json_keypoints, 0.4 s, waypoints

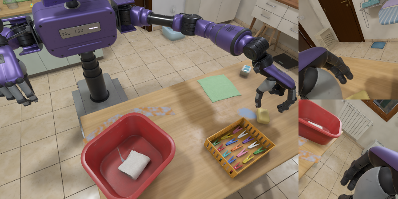R 621 -338 1044, 1 0 -100, 100 0 1, 26, tips 26 56 218, 42 108 219, 11 108 219, -17 70 116, -37 68 105. L 1111 800 919, 23 -8 -97, -66 -75 -9, 80, tips 26 -29 218, 41 -135 220, 11 -136 219, -17 -71 116, -37 -68 104. Camera 1395 -61 1681, -60 28 -75, 42 91 0
{"right": {"points": [619.9, -337.9, 1163.5, 598.0, -338.2, 1043.3, 644.1, -338.3, 1043.7], "thumb": [26.2, 55.9, 217.6], "index": [41.7, 108.0, 219.5], "middle": [11.3, 108.3, 219.3], "ring": [-17.3, 70.4, 115.7], "little": [-37.1, 68.2, 104.5]}, "left": {"points": [1082.7, 810.5, 1034.7, 1077.9, 762.7, 913.8, 1143.8, 837.9, 923.2], "thumb": [25.9, -28.6, 217.6], "index": [41.3, -135.0, 219.7], "middle": [10.7, -135.5, 219.0], "ring": [-17.0, -70.6, 115.9], "little": [-37.3, -68.0, 104.1]}}

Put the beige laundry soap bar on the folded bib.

{"right": {"points": [619.4, -339.1, 1163.9, 597.3, -339.4, 1043.7, 643.4, -339.5, 1044.1], "middle": [11.2, 108.9, 219.5], "ring": [-17.4, 70.4, 115.8], "little": [-36.8, 68.3, 103.7]}, "left": {"points": [1081.4, 817.4, 1032.0, 1079.4, 770.4, 910.6, 1144.5, 846.7, 922.0], "thumb": [26.4, -27.7, 217.5], "index": [41.5, -135.7, 218.9], "middle": [10.8, -135.6, 218.4], "ring": [-17.1, -70.9, 115.3], "little": [-36.9, -67.9, 104.2]}}
